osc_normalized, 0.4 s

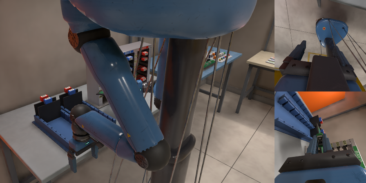R 399 -260 184, 63 77 -11, 20 -2 98, 20. L 151 216 124, 0 0 -100, 0 -100 0, 94. Base. Camera -419 608 792, 56 -69 -45, -76 -65 5

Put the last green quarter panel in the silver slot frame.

[0.106, -0.326, -0.074, -0.045, -0.243, -0.357, 1.00, 0.000, 0.000, 0.000, 0.000, 0.000, 0.000, -1.00, 0.000, 0.000, 0.000]
